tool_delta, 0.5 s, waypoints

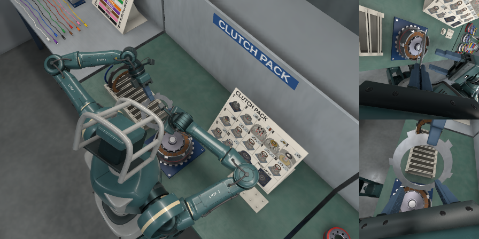R -73 1220 677, -38 77 50, 48 -30 82, 72. L -136 1182 762, 38 79 -48, 50 -62 -61, 2. Base. Camera 2328, -1 88 48, 100 1 0

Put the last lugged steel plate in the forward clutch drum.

R513506491497511493500 L497523510486500500498 B500500500
